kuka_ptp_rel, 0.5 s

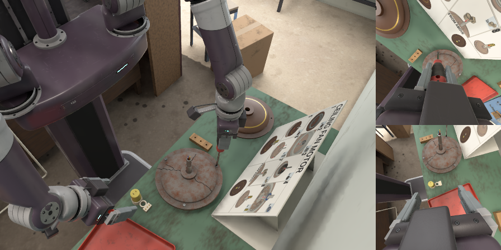R joints 22 14 59 88 51 45 -154, 369 -183 206, 4 57 -82, 100 -7 0, 94. L joints -9 32 33 84 0 31 45, 472 124 199, 0 0 -100, 59 -81 0, 33. Torso joints 864. Base. Camera 676 -288 865, -38 47 -80, 78 63 0

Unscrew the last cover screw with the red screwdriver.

L: PTP_REL {A1 0.35, A2 -0.52, A3 0.31, A4 0.70, A5 0.02, A6 -0.39, A7 39.58}
L: GRIP(23.4)
